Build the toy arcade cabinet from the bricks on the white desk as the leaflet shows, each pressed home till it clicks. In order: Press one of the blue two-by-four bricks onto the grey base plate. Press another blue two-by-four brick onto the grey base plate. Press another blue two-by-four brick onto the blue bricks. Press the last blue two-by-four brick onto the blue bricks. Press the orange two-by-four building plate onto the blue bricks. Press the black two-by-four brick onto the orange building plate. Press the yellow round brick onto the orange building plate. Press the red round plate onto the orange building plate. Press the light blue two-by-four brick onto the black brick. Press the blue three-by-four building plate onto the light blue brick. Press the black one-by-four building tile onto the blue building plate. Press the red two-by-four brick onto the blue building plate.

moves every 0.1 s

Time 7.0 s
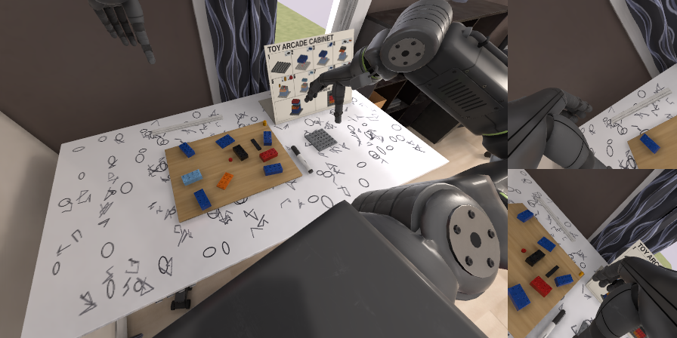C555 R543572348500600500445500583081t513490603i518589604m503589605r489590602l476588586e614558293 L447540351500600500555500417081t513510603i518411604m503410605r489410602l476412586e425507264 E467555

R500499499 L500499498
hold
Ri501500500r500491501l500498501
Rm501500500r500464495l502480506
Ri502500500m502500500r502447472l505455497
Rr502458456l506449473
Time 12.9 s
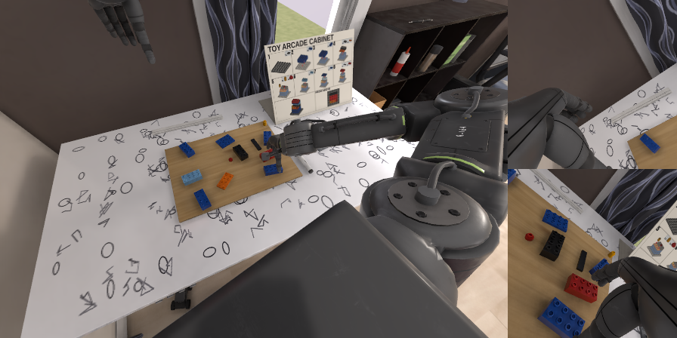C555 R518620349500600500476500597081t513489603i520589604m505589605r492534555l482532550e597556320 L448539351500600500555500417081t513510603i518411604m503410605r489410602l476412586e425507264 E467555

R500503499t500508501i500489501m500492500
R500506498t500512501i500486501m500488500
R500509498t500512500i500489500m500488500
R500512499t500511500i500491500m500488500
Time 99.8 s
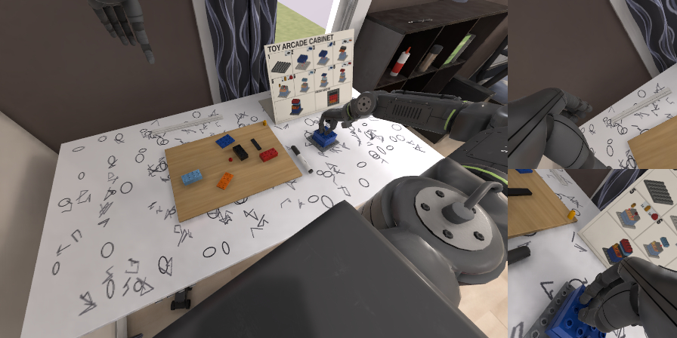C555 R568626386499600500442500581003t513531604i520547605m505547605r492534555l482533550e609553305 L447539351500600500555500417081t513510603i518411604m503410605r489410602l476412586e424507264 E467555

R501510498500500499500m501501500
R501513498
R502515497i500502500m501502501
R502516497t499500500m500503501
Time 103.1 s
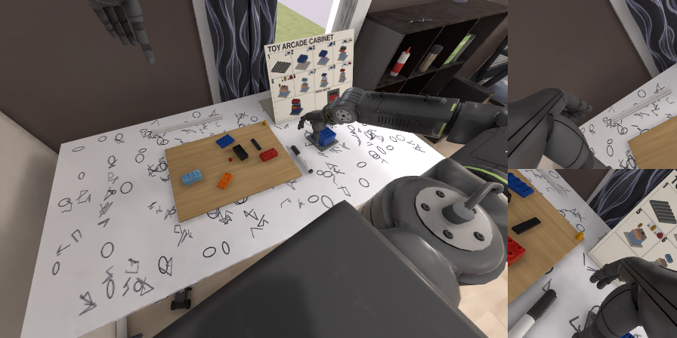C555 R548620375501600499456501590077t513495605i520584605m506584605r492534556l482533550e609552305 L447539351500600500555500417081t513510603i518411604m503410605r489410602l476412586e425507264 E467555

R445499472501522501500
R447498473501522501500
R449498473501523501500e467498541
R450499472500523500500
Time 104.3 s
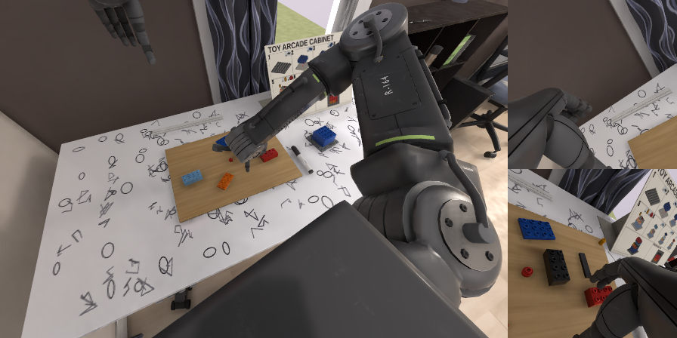C555 R497622348500600500529500596078t513494604i520584605m506584605r492534556l482533550e548534341 L448540351500600500555500417081t513510603i518411604m503410605r489410602l476412586e425507264 E467555

R449501473499514500500e412477488
R454502474500510500500e422482483
R462508478e436490482
R471516483e451501485
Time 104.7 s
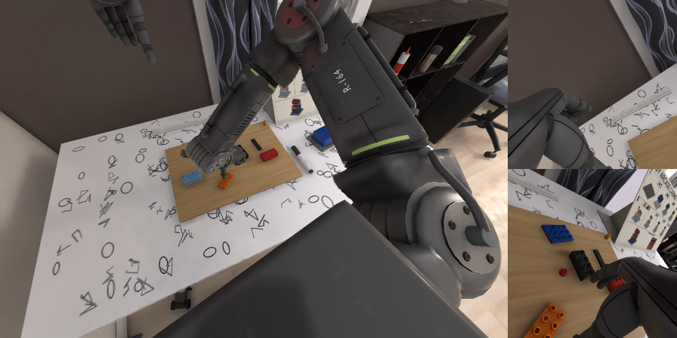C555 R481624340500600500542499591078t513494604i520584605m506584605r492534556l482533550e521527336 L448540351500600500555500417081t513510603i518411604m503410605r489410602l476412586e425507264 E467555

R481523489
R490525493
R496523496
R500521497
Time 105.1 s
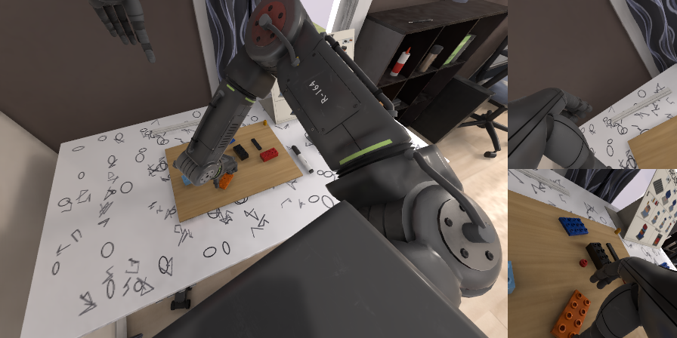C555 R476631337500600500542500591078t513494604i520584605m506584605r492534556l482533550e512531334 L448539351500600500555500417081t513510603i518411604m503410605r489410602l476412586e426507264 E467555

R500516498e498518504
R500512498
R500507499
hold
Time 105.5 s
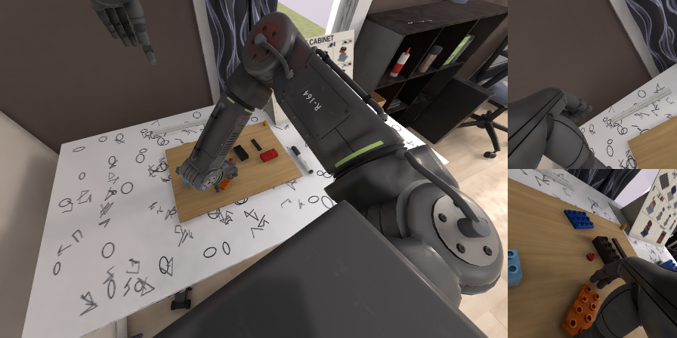C555 R476637337500600500542500591078t513494604i520584605m506584605r492534556l482533550e511537335 L448540351500600500555500417081t513510603i518411604m503410605r489410602l476412586e425507264 E467555

hold
hold
R501502499
R501504500
hold
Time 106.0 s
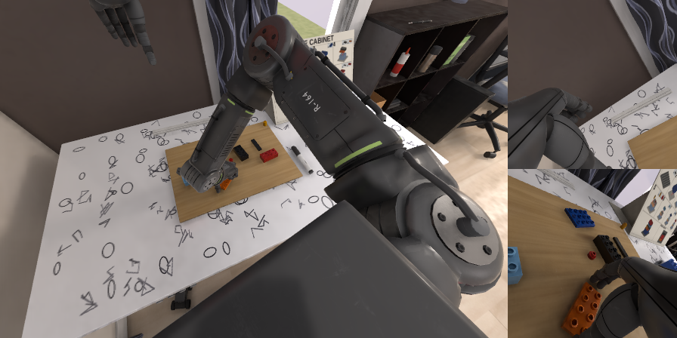C555 R476638337500600500542500591078t513494604i520584605m506584605r492534556l482533550e511538335 L448540351500600500555500417081t513510603i518411604m503410605r489410602l476412586e425507264 E467555

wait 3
Rt500506500i500495500m500494500
hold
Rt500505500i500495500
Rt500506500i500495500m500494501
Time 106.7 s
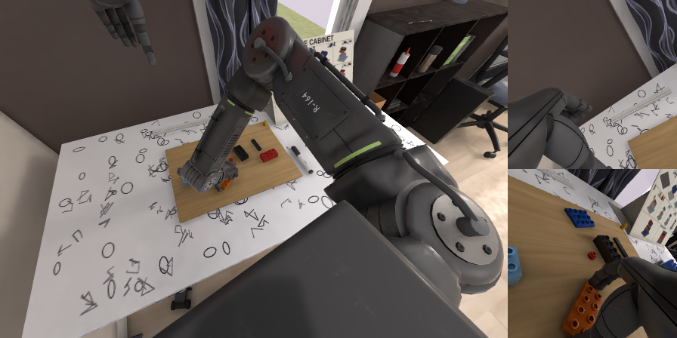C555 R476638338500600501542499591069t513498604i520579605m505581604r492534556l482533550e511538335 L448540351500600500555500417081t513510603i518411604m503410605r489410602l476412586e425507264 E467555

Rt500506500i500495500m500494501
Rt500506500i500495500
Rt500501500i499500500
Rm500495500
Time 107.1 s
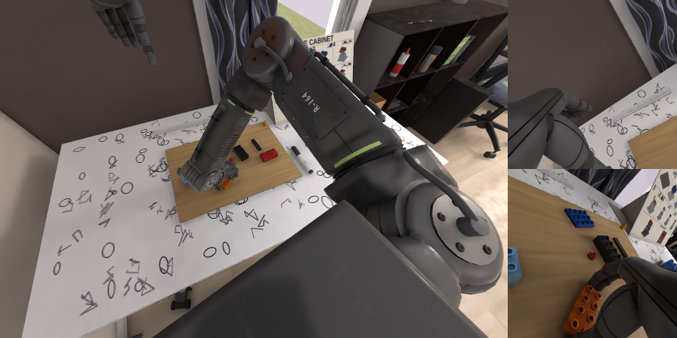C555 R476638338500600501542499591063t512502604i520576605m505580605r492534556l482533550e511538335 L448540351500600500555500417081t513510603i518411604m503410605r489410602l476412586e425507264 E467555

hold
R500501498m500495500
R500500498i501500500m500494500
R500499498
R500498498m500495500
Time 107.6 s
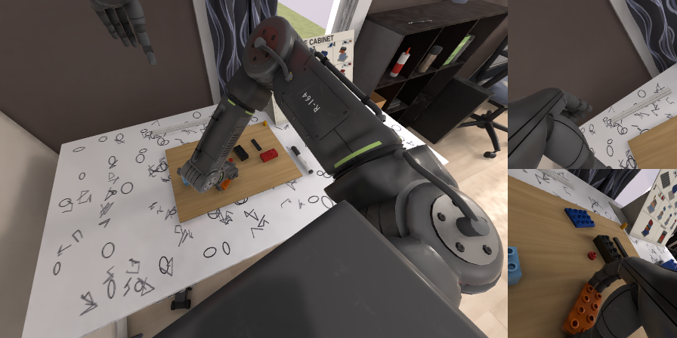C555 R476638337500600500542500591062t512501604i520577605m506576605r492534556l482533550e511538335 L448540351500600500555500417081t513510603i518411604m503410605r489410602l476412586e425507264 E467555

R500497499t500507500i500497500m500498500
R500496499t501516500i499493500m500495500r500500498l500501498
R501495499t501524498i499490500m500491499l501500498
R501495499t501519499r500500497l501500498
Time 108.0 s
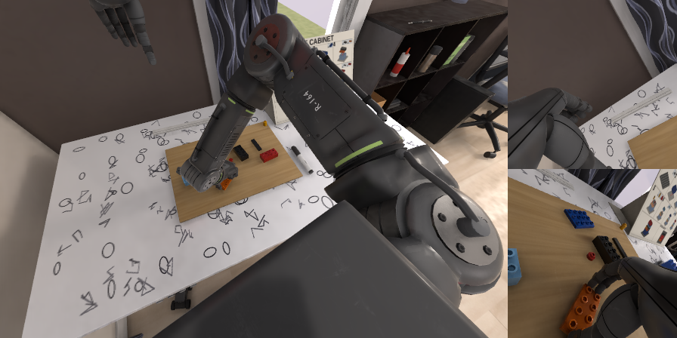C555 R476636337500600500542500591050t513510604i520572605m506572605r492534554l482533549e512537335 L448540351500600500555500417081t513510603i518411604m503410605r489410602l476412586e425507264 E467555

R501497499t501514499i500491500m500492500l501500498
Rt501515498m499491499r500500498l500500498
Rt501516498i500491500m499491499r500500498l500500498
Rt501518497i499491499m500490498r500500498l500500498
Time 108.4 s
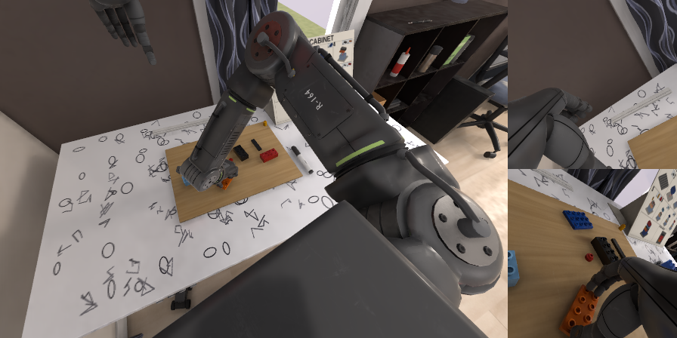C555 R476635337500600500542500591045t512511604i520568605m505570605r492534552l483533546e512536335 L448540351500600500555500417081t513510603i518411604m503410605r489410602l476412586e425507264 E467555

Rt501518497i499492499m500490498r500500498
Rt501519497m500489498r500500498l500501499
Rt501517498i499493500m500491499
Rt501505500i500501501m500499500r500500502l500500501
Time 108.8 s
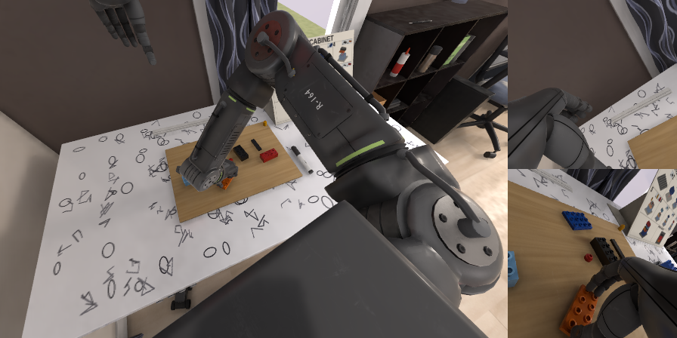C555 R476635337500600501542499591045t512511605i520568605m505570605r492534549l482534545e512536336 L448540351500600500555500417081t513510603i518411604m503410605r489410602l476412586e425507264 E467555

Rt501491500i500510500m500508500r500500505l500499503
Rt500485500i500514500m500512500
Ri500516499r500500503
Ri500511499m500506500l500500501
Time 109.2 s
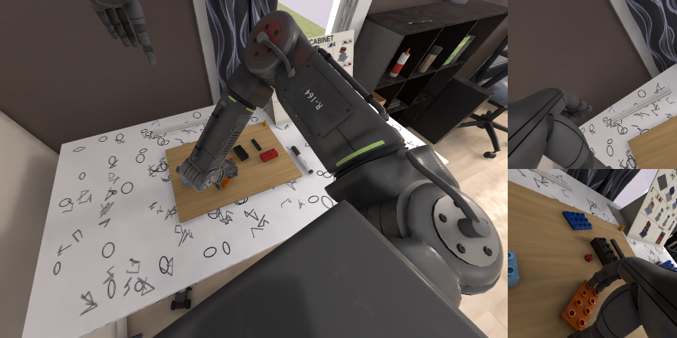C555 R476635337500600501542499591067t512500605i520579606m505580605r492534554l482533547e512536335 L448540351500600500555500417081t513510603i518411604m503410605r489410602l476412586e425507264 E467555

Ri500507499r500500501l500500503
Ri500501500m500501500
Ri500497501m500499500
hold
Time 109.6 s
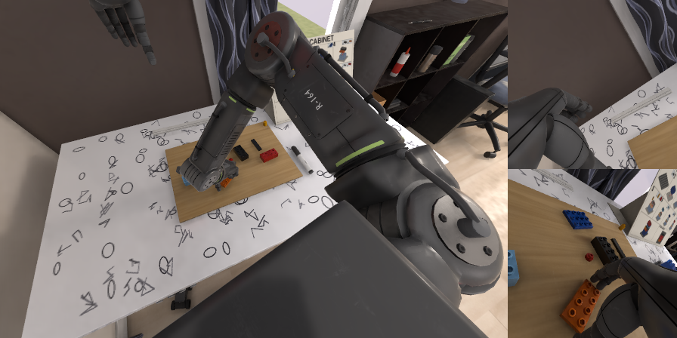C555 R476636337500600500542500591073t512498605i520584605m505582605r492534555l482533550e512537335 L448540351500600500555500417081t513510603i518411604m503410605r489410602l476412586e425507264 E467555

Ri500497500
hold
hold
hold
R500499502500505500500
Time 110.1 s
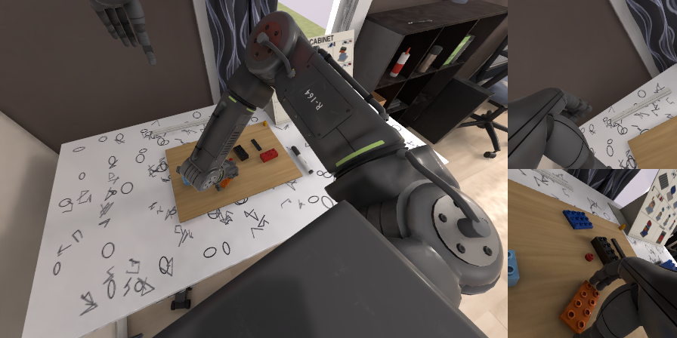C555 R476636337500600500542500591071t512498605i520581605m505582606r492534555l482533550e512537335 L448540351500600500555500417081t513510603i518411604m503410605r489410602l476412586e425507264 E467555

R500500504501509500500
R501501505501509500500
R501502504
R501503502
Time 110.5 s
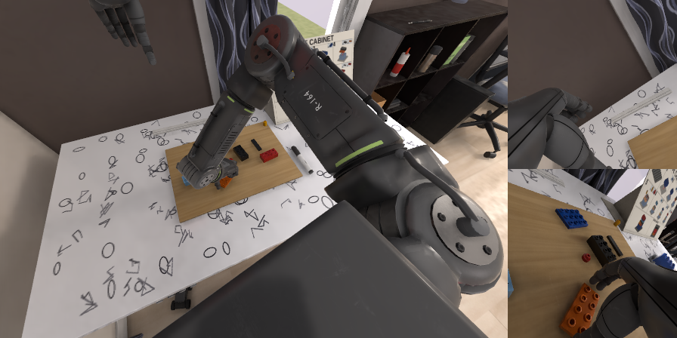C555 R476636339500600501549499587071t512498605i520581605m505582606r492534555l482533550e512538336 L448540351500600500555500417081t513510603i518411604m503410605r489410602l476412586e425507264 E467555

R501504500
R500504499
R500503499
hold
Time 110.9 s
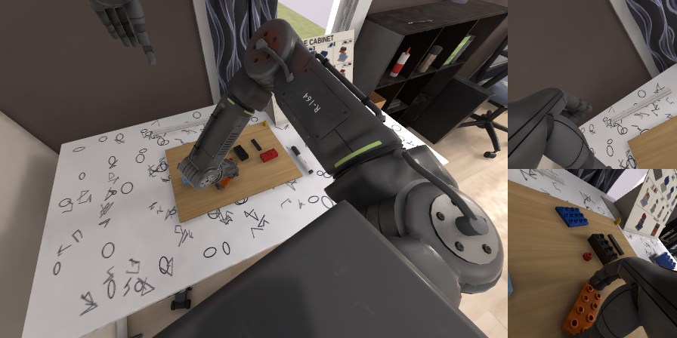C555 R477637339500600501550499587071t512498605i520581605m505582605r492534555l482533550e512539336 L448540351500600500555500417081t513510603i518411604m503410605r489410602l476412586e425507264 E467555

hold
Rt500502500i500497500m500497500
Rt500504500i500495500m500495500
Ri500495500
Rt500504500i500495500m500495500
Rt500505500i500495500m500495500
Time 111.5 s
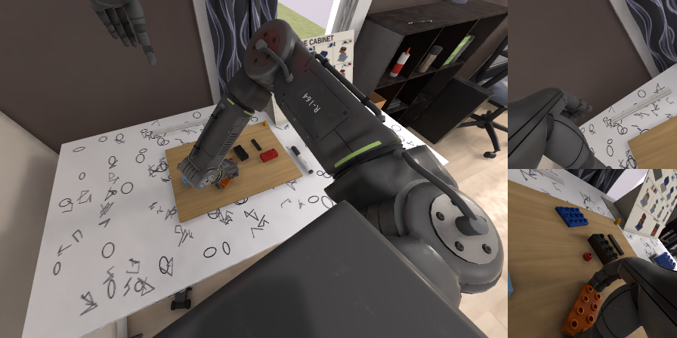C555 R476638339500600501550499587064t512500605i520575605m505578605r492534555l482533550e512539336 L448540351500600500555500417081t513510603i518411604m503410605r489410602l476412586e425507264 E467555

Ri500495500m500495500
Rt501500500i501500500m500495500
Rm500495500
Rm500495500
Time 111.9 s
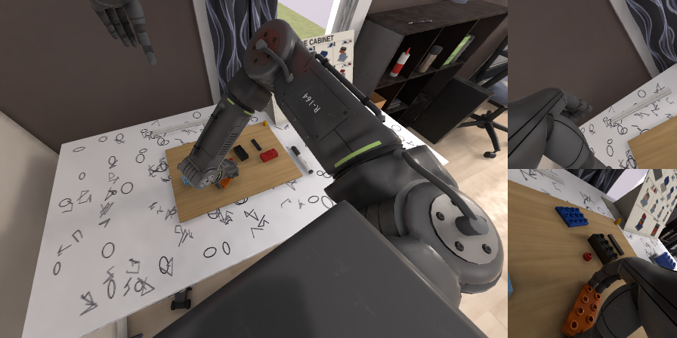C555 R477638339500600501550499587062t513500604i520575605m505575605r492534555l482533550e512539336 L448540351500600500555500417081t513510603i518411604m503410605r489410602l476412586e425507264 E467555

Rt500508500i499496500m500497500
Rt501526499i499487500m500490499r500500498l500500498
Rt502542493i498480498m500482497
Rt503546489i498477497m499479495r500500497l501500498
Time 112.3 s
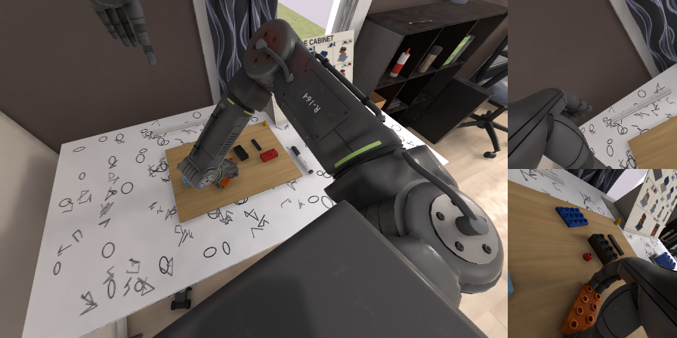C555 R476637339500600501550499587056t512504605i520572605m506572605r492534553l482533549e512539336 L448540351500600500555500417081t513510603i518411604m503410605r489410602l476412586e425507264 E467555

Ri498476497m499478495l501500498
Rt504540488i499477496m499479495r499500498
Rt504540486m500478494r499500498l500500498
Rt504535490i499480497m500481496
R501503499t502517498i499493500m500494499r500500501l500500501
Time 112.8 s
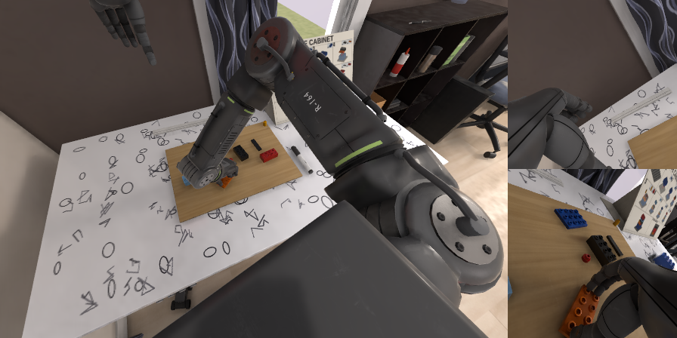C555 R476637340500600501550499587047t512510605i520569605m506570605r491534550l482533546e512539336 L448540351500600500555500417081t513510603i518411604m503410605r489410602l476412586e425507265 E467555

R500501499t501494501i500509501m500508501r500500503l500500503
R500498499t500485500i500514500m500513500r500500503
R500495500t501483499i500514499m500515500r500501503l500500502
R500492499t501484498i500507499m500508499r500500502e499493498
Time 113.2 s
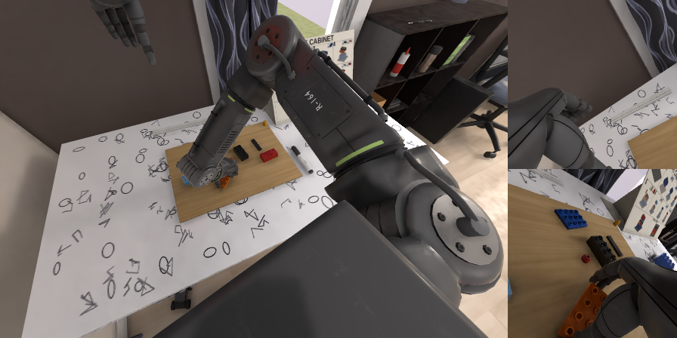C555 R476636339500600501550499587070t512499605i520582606m506582606r492534554l482533549e513538336 L448540351500600500555500417081t513510603i518411604m503410605r489410602l476412586e425507264 E467555

R500491498t501493499i500501500m500502500l500500501
R500493498t500501500m500499500
hold
hold
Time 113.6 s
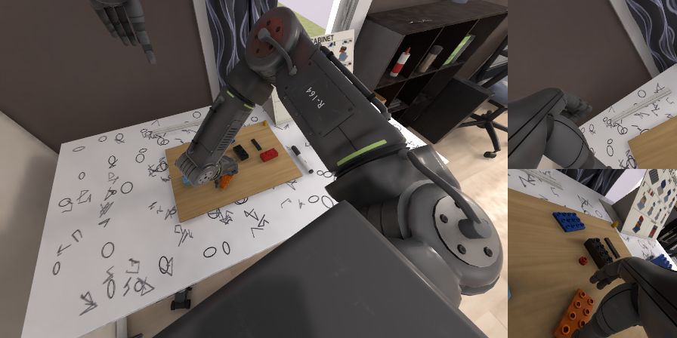C555 R476633339500600501550499587076t513494604i520583606m506583605r492534555l482533550e513535335 L448540351500600500555500417081t513510603i518411604m503410605r489410602l476412586e425507264 E467555

hold
hold
R500498499500493500500
R500498499500486500500
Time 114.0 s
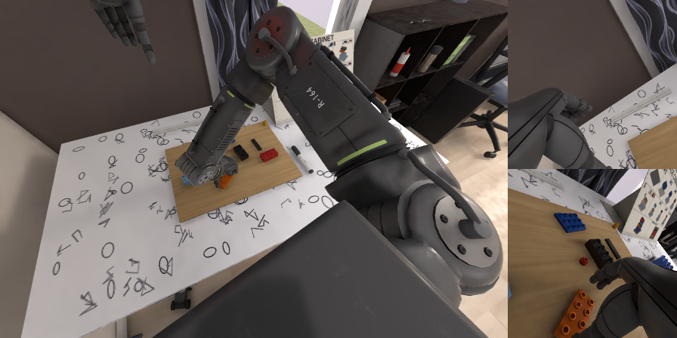C555 R476633339500600501547499588075t513496605i520583606m506583605r492534555l482533550e513535335 L448540351500600500555500417081t513510603i518411604m503410605r489410602l476412586e425507264 E467555

R501497499500480500500
R501498498500478500500
R501498499500477499500
R500499499500477499500
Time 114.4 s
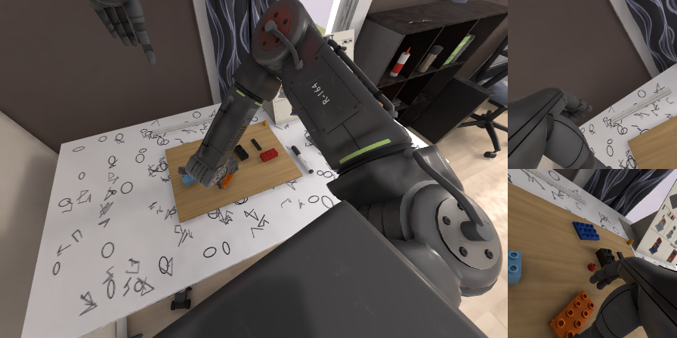C555 R476633339500600501523499597075t513495604i520583606m506583605r492534555l482533550e515533336 L448540351500600500555500417081t513510603i518411604m503410605r489410602l476412586e425507264 E467555

R501498500500477500500e518501506
R501498499500477500500e525506509
R501498499500477500500e529510511
R500498499500478500500e529511510
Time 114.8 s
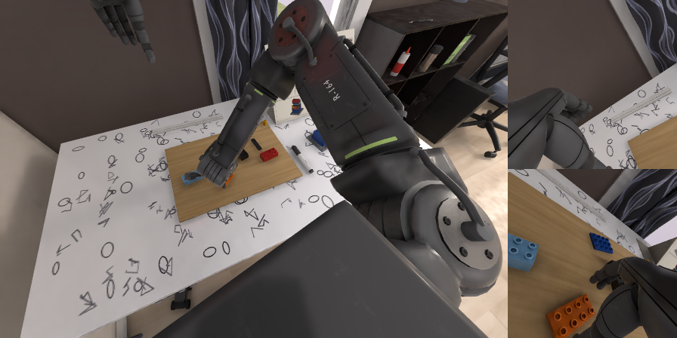C555 R476632339501600501500499600075t513495604i520583606m506583605r492534555l482533550e522533338 L448539351500600500555500417081t513510603i518411604m503410605r489410602l476412586e425507264 E467555

R500499499500478500500e529510509
R499499499500478501500e530511508
R500499499500477501500e531510507
R500498500500478500500e532510506
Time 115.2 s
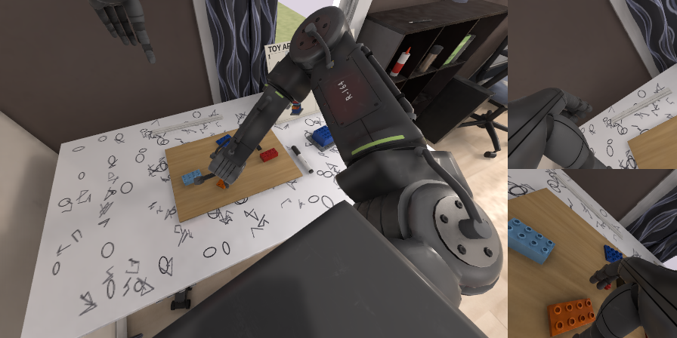C555 R476632339500600501471499596075t513495604i520583606m506583605r492534555l482533550e532537341 L448540351500600500555500417081t513510603i518411604m503410605r489410602l476412586e425507264 E467555

R500499499500478500500e532511505
R500499499499478500500e531511503
R500499499499477501500e531511502
R500499499500477501500e530510501
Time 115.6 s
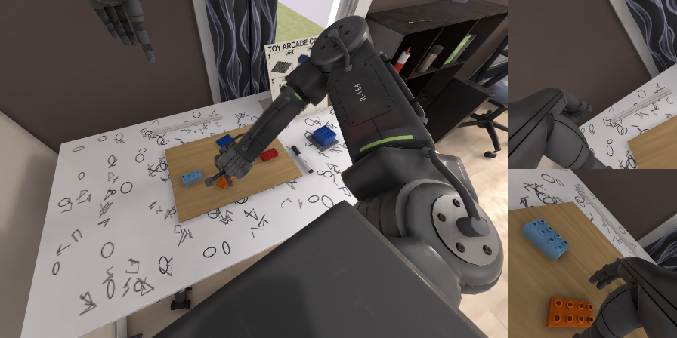C555 R476632339500600500447500585075t513495604i520583606m506583605r492534555l482533550e542540342 L448540351500600500555500417081t513510603i518411604m503410605r489410602l476412586e425507264 E467555

R500498499500477501500e529510500
R500499498500478500500e527510499
R501498499500478500500e526509498
R500498499500478500500e524508498
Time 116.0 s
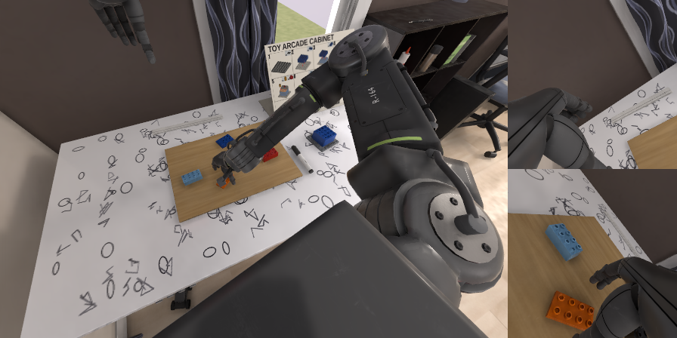C555 R476631339500600500427500568075t513495604i520583606m506583605r492534555l482533550e551543342 L448539351500600500555500417081t513510603i518411604m503410605r489410602l476412586e425507264 E467555

R500497499500478501500e522505497 Le500501501
R500497499500479501500e518504497
R500498499500485501500
hold
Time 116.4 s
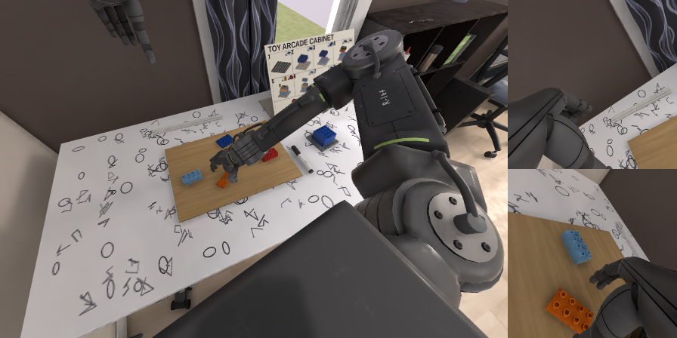C555 R476631339500600500414500551075t513495604i520583606m506583605r492534555l482533550e557545341 L448539351500600500555500417081t513510603i518411604m503410605r489410602l476412586e425507264 E467555

R500499499500497500500
hold
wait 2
Rm500499500
Rt500499500i498502500m499488499
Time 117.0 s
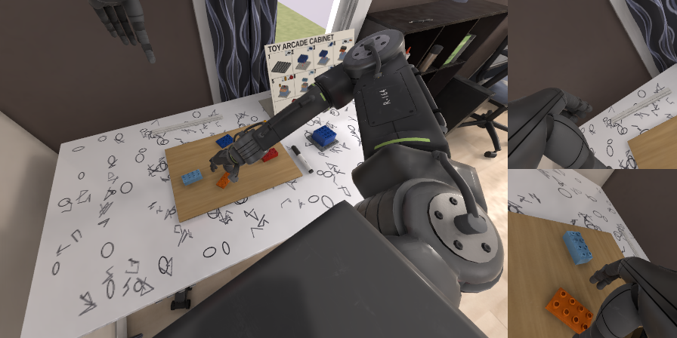C555 R476631339500600500413500550075t513495604i520583606m505582605r492534555l482533550e558544341 L448539351500600500555500417081t513510603i518411604m503410605r489410602l476412586e425507264 E467555

Rt500497499i496504499m498465486
Rt500495499i494505498m499460470
Rt500495499m501470462
Ri497502499m501488473
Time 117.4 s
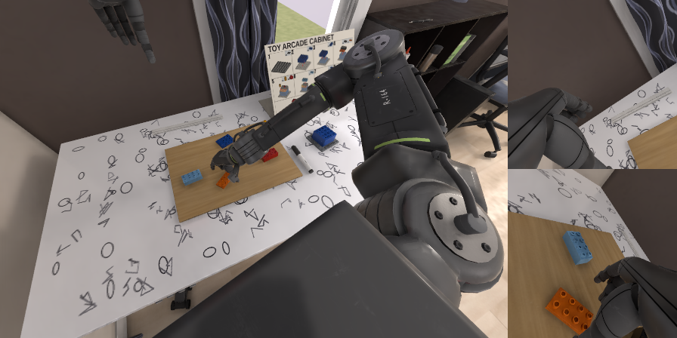C555 R476631339500600500413500550061t512490603i514588604m504540576r492534555l482533550e558544341 L448539351500600500555500417081t513510603i518411604m503410605r489410602l476412586e425507264 E467555

hold
Rm500499496
hold
hold
R500501498t500504501i500492501e500505500
